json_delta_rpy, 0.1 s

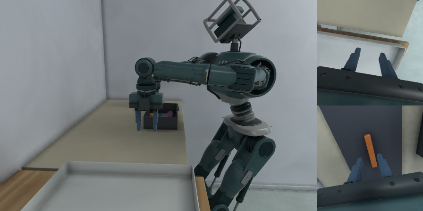R 294 -576 899, 0 0 -100, 25 97 0, 34. L 544 336 1003, 0 0 -100, -93 36 0, 46. Base. Camera 686 1105 1284, -23 -94 -25, -97 23 0

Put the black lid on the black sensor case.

{"right": {"position": {"x": 1.0, "y": 1.3, "z": -12.5}, "grip": 0.29}}
